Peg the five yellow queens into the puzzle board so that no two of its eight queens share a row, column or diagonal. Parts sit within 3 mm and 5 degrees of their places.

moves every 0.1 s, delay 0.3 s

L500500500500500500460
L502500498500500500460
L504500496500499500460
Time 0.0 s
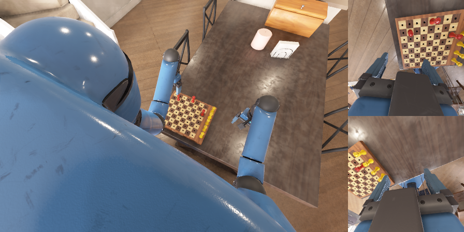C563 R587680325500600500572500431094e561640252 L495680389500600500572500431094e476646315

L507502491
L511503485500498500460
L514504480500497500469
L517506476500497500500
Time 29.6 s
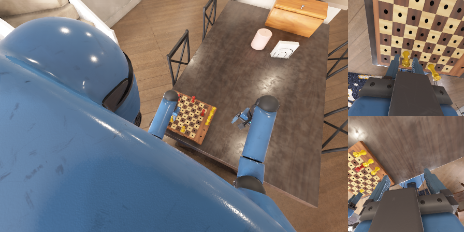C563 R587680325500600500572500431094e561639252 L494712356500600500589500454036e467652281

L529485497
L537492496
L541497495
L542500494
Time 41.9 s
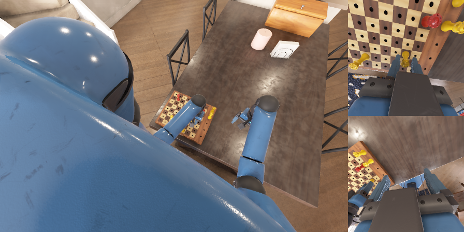C563 R587680325500600500572500431094e561639252 L528712349500600500589500454031e474652290

L519483509500500500500
L527490512
L532495513
L534498513
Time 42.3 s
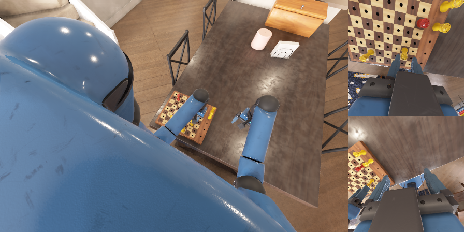C563 R587680325500600500572500431094e561639252 L530701350500600500589500454031e476651292

L533499513
L532501512
L530507511
L525514509
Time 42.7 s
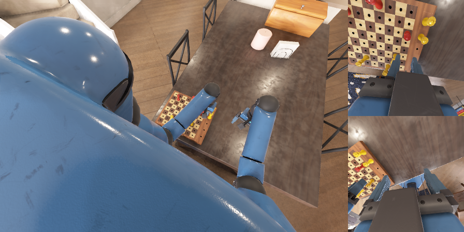C563 R587680325500600500572500431094e561639252 L542698355500600500589500454031e486648300

L515520506
L505522502
L500520500
L498517500
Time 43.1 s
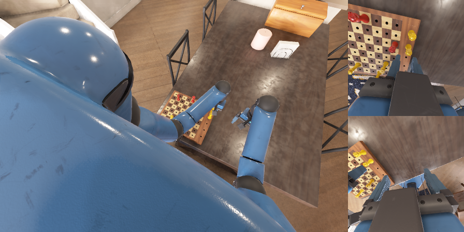C563 R587680325500600500572500431094e561639252 L557701360499600500589500454031e497644308

L499512500
L500508499
L500506499
L499505500
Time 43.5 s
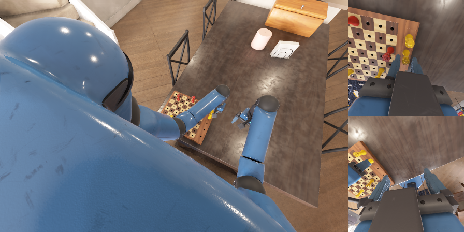C563 R587680325500600500572500431094e561639252 L558711361500600500589500454031e498643309

L499504500
L500503500
hold
hold
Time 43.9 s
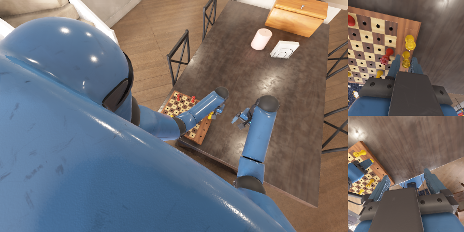C563 R587680325500600500572500431094e561639252 L558714361500600500589500454031e498643309

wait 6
L500501499
L501503499
L501504499
L500504500
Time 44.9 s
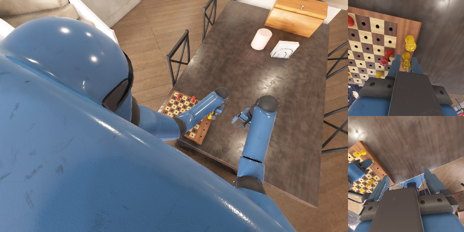C563 R587680325500600500572500431094e561639252 L558715361500600500589500454031e498643309

hold
hold
hold
L500499500500500500469
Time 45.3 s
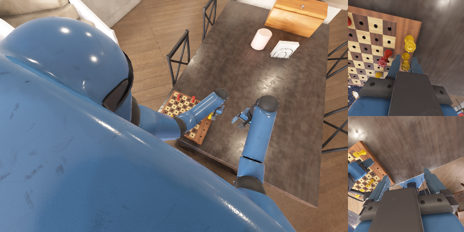C563 R587680325500600500572500431094e561639252 L558716361500600500589500454031e499643309

hold
hold
hold
hold
hold
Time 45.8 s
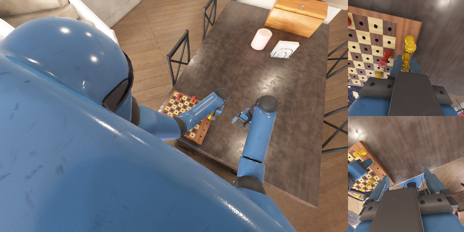C563 R587680325500600500572500431094e561639252 L558716361500600500589500454021e499643310

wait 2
L500499500
L501497500
L501492500
L501488500
L500485500
L499483499
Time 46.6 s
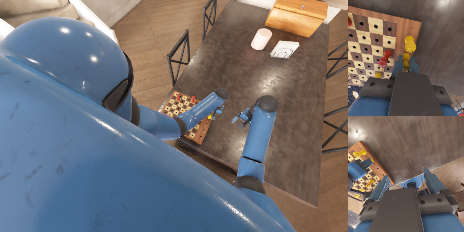C563 R587680325500600500572500431094e561639252 L558716361500600500589500454019e499643310

L500479499
L500476499
L500473500
L498472501
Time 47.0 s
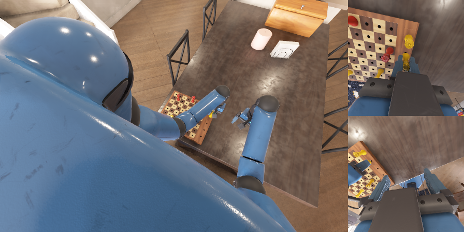C563 R587680325500600500572500431094e561639252 L558709361500600500589500454019e498643309

L492472502
L484475502
L476482503
L470490504
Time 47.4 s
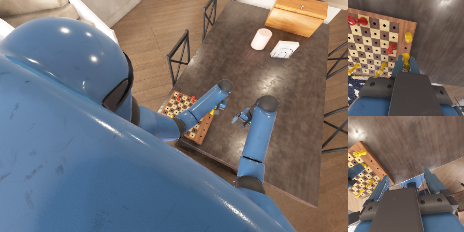C563 R587680325500600500572500431094e561639252 L558699361500600500589500454019e498643309

L467497503
L466500503
L465500504
L465500505
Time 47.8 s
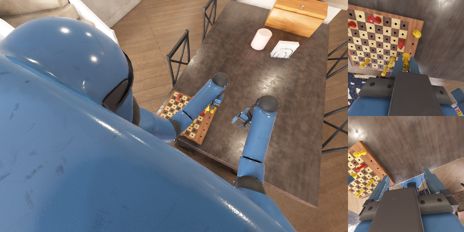C563 R587680325500600500572500431094e561639252 L548690362500600500589500454019e492645307

L465501505
L465502504
L466505503
L468510503
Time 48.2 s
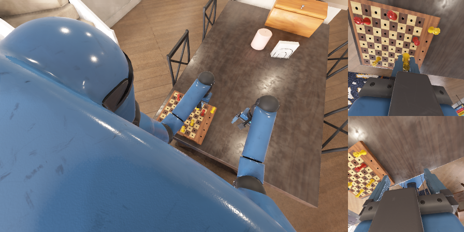C563 R587680325500600500572500431094e561639252 L533689364500600500589500454019e484648303

L473515502
L479518502
L485521503
L489522503
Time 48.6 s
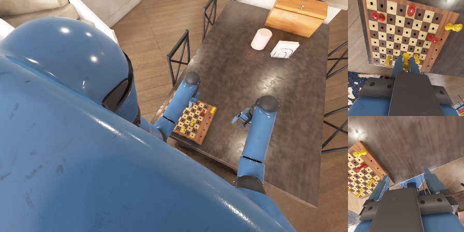C563 R587680325500600500572500431094e561639252 L518692366500600500589500454019e478650299

L493522501
L497520499
L499515499
L500511499
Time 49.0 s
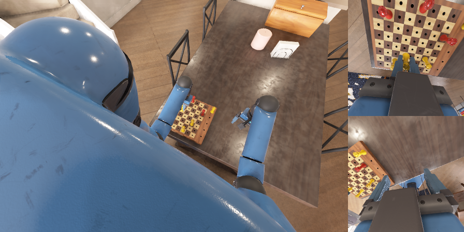C563 R587680325500600500572500431094e561639252 L510701367500600500589500454019e475651296

L500508500
L499506500
L499504501
L499504501
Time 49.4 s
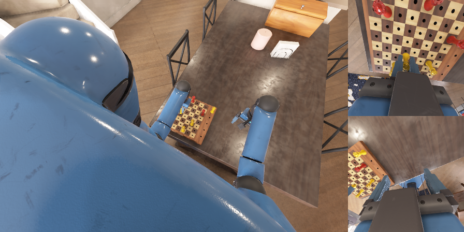C563 R587680325500600500572500431094e561639252 L510709367500600500589500454019e474651295

L500503500
L500502500
hold
hold
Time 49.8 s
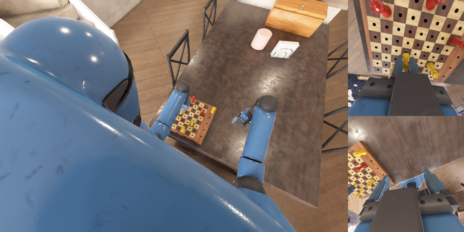C563 R587680325500600500572500431094e561639252 L509711367500600500589500454019e474651295

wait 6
L500500500
L501501500
L501501501
L501501501
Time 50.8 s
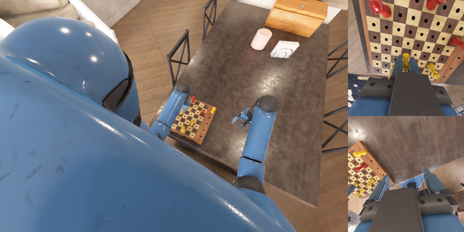C563 R587680325500600500572500431094e561639252 L509712367500600500589500454019e474651295

hold
hold
hold
hold
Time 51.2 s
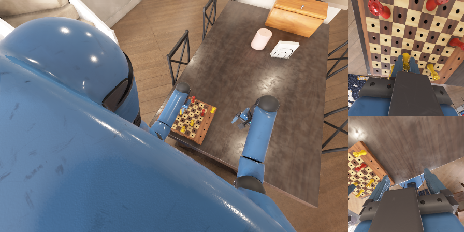C563 R587680325500600500572500431094e561639252 L510712367500600500589500454019e474651296

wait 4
L499501499
L499502499
L499502500
L499502500
L499502500
L500503500
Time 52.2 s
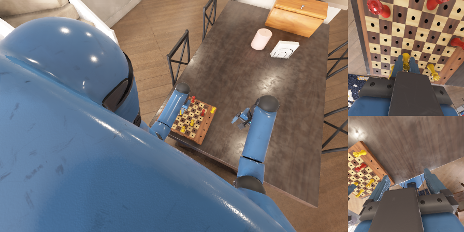C563 R587680325500600500572500431094e561639252 L509713367500600500589500454019e474651295

L500504500
L500504500
hold
hold
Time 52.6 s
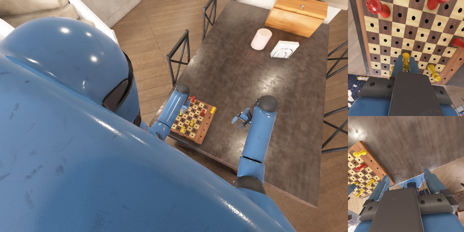C563 R587680325500600500572500431094e561639252 L509714367500600500589500454019e474651296

hold
L500501500
L500504500
L500504500
L500503500
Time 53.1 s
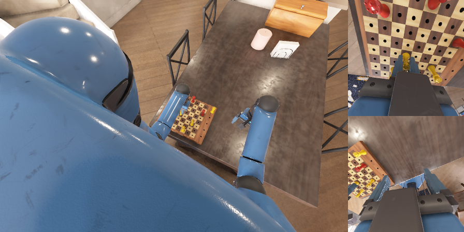C563 R587680325500600500572500431094e561639252 L509715367500600500589500454019e474651296

L500503500
L500503500
hold
hold
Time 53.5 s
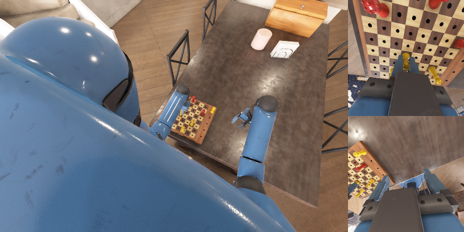C563 R587680325500600500572500431094e561640252 L509716367500600500589500454019e474651296

hold
hold
hold
hold
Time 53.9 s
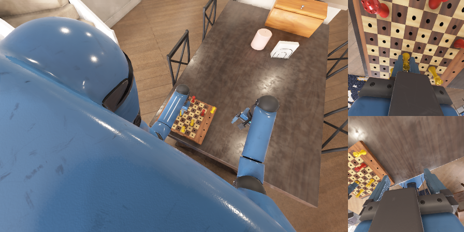C563 R587680325500600500572500431094e561640252 L509716368500600500589500454019e474651296

hold
L500502500500500500514
L500501500
hold
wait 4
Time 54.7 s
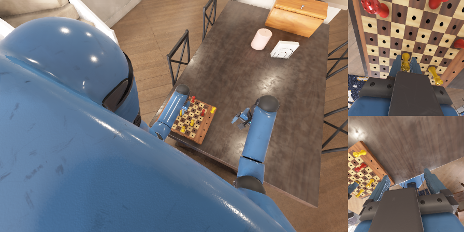C563 R587680325500600500572500431094e561639252 L509717367500600500589500454033e474651296

hold
L500497500
L499495500
L499491500
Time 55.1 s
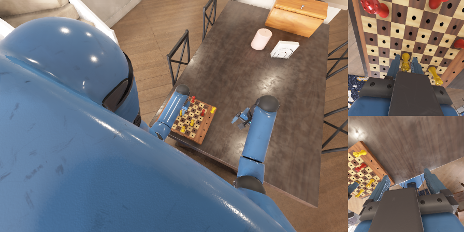C563 R587680325500600500572500431094e561639252 L509717367500600500589500454033e474651296

L499486499
L500481499
L502478498
L504475499
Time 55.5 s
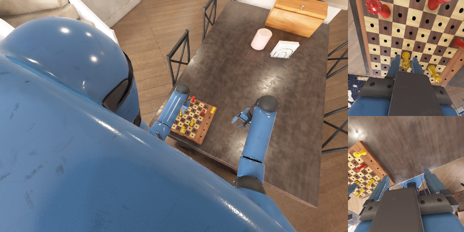C563 R587680325500600500572500431094e561639252 L509714367500600500589500454033e474651295

L507475500
L518480501
L528487501
L534493502
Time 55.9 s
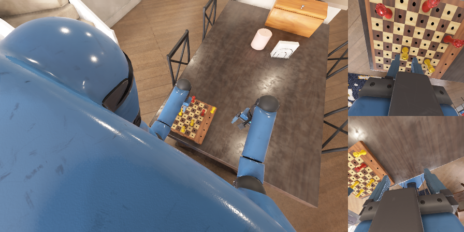C563 R587680325500600500572500431094e561639252 L510703367500600500589500454033e474651295

L536497503
L537499504
L537499504
L537499503
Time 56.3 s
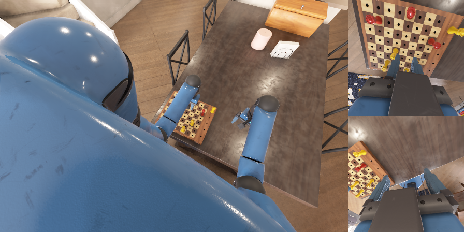C563 R587680325500600500572500431094e561639252 L521698368500600500589500454033e479650300

L538500503
L539500502
L540500502
L538502503
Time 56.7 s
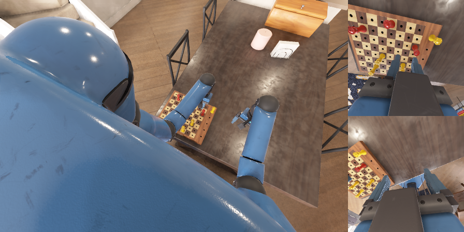C563 R587680325500600500572500431094e561639252 L540698369500600500589500454033e488647307

L535504503
L527509503
L518514502
L508519502
